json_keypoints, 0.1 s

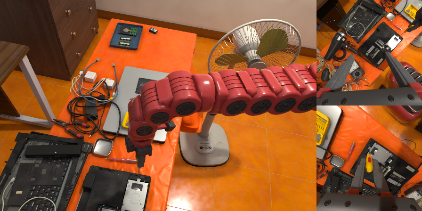R 666 -123 187, 1 1 -100, -49 87 0, 18. L 711 160 399, 33 -29 -90, -65 -76 1, 80. Camera 595 193 902, 6 -60 -80, -98 -20 7
{"right": {"points": [663.9, -124.4, 307.4, 674.9, -139.4, 187.4, 656.2, -106.5, 187.5]}, "left": {"points": [671.6, 195.3, 506.4, 678.4, 122.2, 399.2, 743.7, 198.0, 398.3]}}

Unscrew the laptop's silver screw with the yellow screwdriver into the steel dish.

{"right": {"points": [662.5, -121.1, 307.2, 662.1, -131.5, 187.2, 667.0, -110.9, 187.3]}, "left": {"points": [671.3, 195.2, 506.3, 678.3, 122.2, 399.0, 743.5, 197.9, 398.3]}}
